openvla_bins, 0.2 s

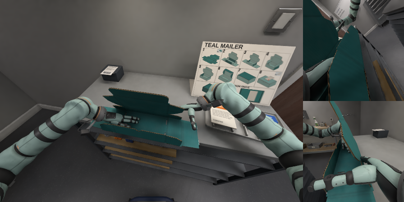R 122 101 434, -34 94 7, -79 -33 52, 81, tips 68 -22 80, 20 122 80, 3 129 86. L -145 128 504, 15 65 74, -97 24 -1, 24, tips 46 -88 62, 23 -119 82, 4 -128 86. Base. Head 0 31. Camera 1267, 0 -70 -71

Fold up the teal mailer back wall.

128 133 127 134 129 120 255 128 128 128 128 128 128 128 128 128 128 128 128 128 128 128 27 128 128 128 128 127 127 128 128 128 128 128 128 128 128
